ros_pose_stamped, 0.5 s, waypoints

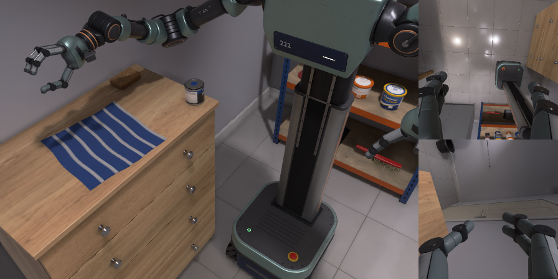R 693 -463 330, 98 2 -19, 19 -7 98, 45, tips 0 -32 146, 12 31 147, -12 31 147. L 411 361 287, 0 0 -100, 0 -100 0, 126, tips 0 75 145, 12 -74 147, -12 -74 147. Camera 1059 356 854, -58 -45 -68, -60 80 -1
right_pose: {position: {x: 0.6930, y: -0.4632, z: 0.3301}, orientation: {x: 0.558, y: 0.531, z: 0.473, w: 0.428}}
right_gripper: {position: 0.0454}
right_thumb: {thumb_x: 0.0000, thumb_y: -0.0319, thumb_z: 0.1458}
right_index: {index_x: 0.0115, index_y: 0.0306, index_z: 0.1467}
right_middle: {middle_x: -0.0115, middle_y: 0.0306, middle_z: 0.1467}
left_pose: {position: {x: 0.4111, y: 0.3613, z: 0.2868}, orientation: {x: 1.000, y: 0.000, z: -0.001, w: 0.000}}
left_gripper: {position: 0.1261}
left_thumb: {thumb_x: 0.0000, thumb_y: 0.0752, thumb_z: 0.1454}
left_index: {index_x: 0.0115, index_y: -0.0741, index_z: 0.1465}
left_middle: {middle_x: -0.0115, middle_y: -0.0741, middle_z: 0.1465}

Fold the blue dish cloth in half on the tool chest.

right_pose: {position: {x: 0.6201, y: -0.4953, z: 0.2722}, orientation: {x: 0.486, y: 0.740, z: 0.366, w: 0.287}}
right_gripper: {position: 0.0455}
right_index: {index_x: 0.0115, index_y: 0.0309, index_z: 0.1468}
right_middle: {middle_x: -0.0115, middle_y: 0.0309, middle_z: 0.1468}
left_pose: {position: {x: 0.4110, y: 0.3609, z: 0.2868}, orientation: {x: 1.000, y: 0.000, z: 0.000, w: 0.000}}
